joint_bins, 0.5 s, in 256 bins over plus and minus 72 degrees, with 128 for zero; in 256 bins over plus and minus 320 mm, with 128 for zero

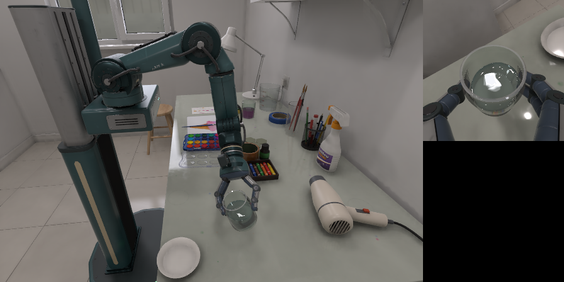R joints 75 -66 63 109 -92 53 -75, 381 -365 91, -1 -81 -59, -90 26 -34, 60, tips 0 -37 122, 10 37 123, -10 37 123. Torso joints 701. Camera 281 -742 495, 8 87 -49, 99 -11 -2

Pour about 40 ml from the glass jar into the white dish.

145 127 120 134 126 117 150 108 128 128 128 128 128 128 128 128 128 128
